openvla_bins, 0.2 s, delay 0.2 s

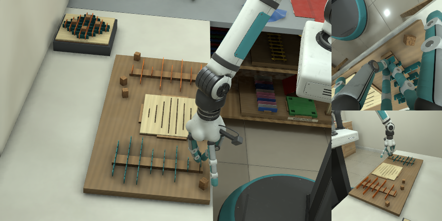R 98 125 1445, -8 78 63, -100 -9 -1, 1, tips 0 -7 148, 106 -35 136, 6 7 150, -7 7 150, -106 -35 136. Camera 1068, 7 -78 -63

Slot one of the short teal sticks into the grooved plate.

129 107 150 128 127 130 0 128 128 128 124 129 130 128 128 128 128 128 128 132 129 131
